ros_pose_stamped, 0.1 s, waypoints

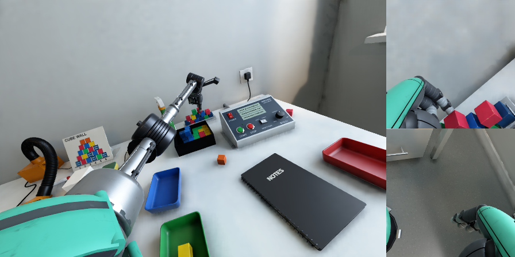R 168 -340 517, -33 0 -94, 94 0 -33, 96, tips 15 -12 123, 21 106 124, 4 106 125, -13 107 122, -28 104 102. L 714 631 827, -1 17 -99, -58 -81 -13, 11, tips 16 -29 124, 16 -65 125, 7 -45 63, -10 -43 56, -22 -41 51. Base. Head 48 15. Camera 233 69 1117, 50 72 -48, 69 -67 -28
right_pose: {position: {x: 0.1679, y: -0.3404, z: 0.5168}, orientation: {x: -0.696, y: -0.698, z: 0.118, w: 0.121}}
right_gripper: {position: 0.0960}
right_thumb: {thumb_x: 0.0150, thumb_y: -0.0120, thumb_z: 0.1231}
right_index: {index_x: 0.0211, index_y: 0.1057, index_z: 0.1242}
right_middle: {middle_x: 0.0040, middle_y: 0.1062, middle_z: 0.1253}
right_ring: {ring_x: -0.0125, ring_y: 0.1067, ring_z: 0.1216}
right_little: {little_x: -0.0282, little_y: 0.1044, little_z: 0.1022}
left_pose: {position: {x: 0.7142, y: 0.6308, z: 0.8270}, orientation: {x: -0.950, y: 0.301, z: 0.031, w: 0.078}}
left_gripper: {position: 0.0108}
left_thumb: {thumb_x: 0.0160, thumb_y: -0.0293, thumb_z: 0.1242}
left_index: {index_x: 0.0158, index_y: -0.0651, index_z: 0.1253}
left_middle: {middle_x: 0.0066, middle_y: -0.0450, middle_z: 0.0630}
left_ring: {ring_x: -0.0103, ring_y: -0.0429, ring_z: 0.0563}
left_little: {little_x: -0.0218, little_y: -0.0415, little_z: 0.0511}
base: {forward: 0.0000, left: 0.0000, turn_left: 0.000}
head: {pan: 0.836, tilt: 0.262}

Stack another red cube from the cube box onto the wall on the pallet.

right_pose: {position: {x: 0.1679, y: -0.3405, z: 0.5167}, orientation: {x: -0.697, y: -0.699, z: 0.115, w: 0.117}}
right_thumb: {thumb_x: 0.0149, thumb_y: -0.0119, thumb_z: 0.1231}
left_pose: {position: {x: 0.7129, y: 0.6317, z: 0.8227}, orientation: {x: -0.951, y: 0.299, z: 0.032, w: 0.077}}
left_gripper: {position: 0.0000}
left_thumb: {thumb_x: 0.0162, thumb_y: -0.0320, thumb_z: 0.1236}
left_index: {index_x: 0.0158, index_y: -0.0617, index_z: 0.1248}
left_middle: {middle_x: 0.0066, middle_y: -0.0444, middle_z: 0.0629}
left_ring: {ring_x: -0.0098, ring_y: -0.0418, ring_z: 0.0565}
left_little: {little_x: -0.0211, little_y: -0.0405, little_z: 0.0517}
base: {forward: -0.0001, left: 0.0001, turn_left: 0.000}
head: {pan: 0.835, tilt: 0.264}
